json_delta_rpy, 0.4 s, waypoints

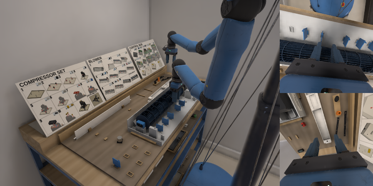R 603 -443 203, 0 0 -100, 100 -7 0, 51. L 360 -16 118, 0 -1 -100, 1 100 -1, 34. Base. Camera -1 909 666, 50 -73 -46, -83 -56 -2

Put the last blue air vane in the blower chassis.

{"right": {"position": {"x": -0.1, "y": -0.1, "z": 0.0}, "rotation": {"roll": -0.1, "pitch": 0.0, "yaw": 0.1}}, "left": {"position": {"x": 8.4, "y": 152.6, "z": 6.5}, "rotation": {"roll": 0.3, "pitch": -0.1, "yaw": 0.0}}, "base": {"forward": 0.0, "left": -0.2, "turn_left": 0.0}}
